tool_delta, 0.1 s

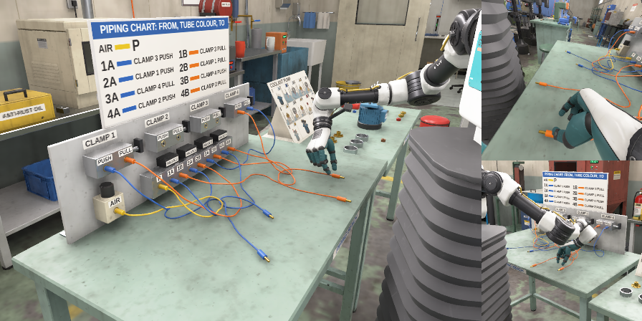R 300 491 1121, 36 88 -31, -66 0 -75, 13, tips 15 27 124, 15 67 125, 6 43 74, -10 40 66, -21 40 59. Base. Camera 528, 0 38 92, 100 -1 0

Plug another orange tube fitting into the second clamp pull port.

R506490506500500499500t500499500i499501500m500500500r500499500l500500500 B500500500
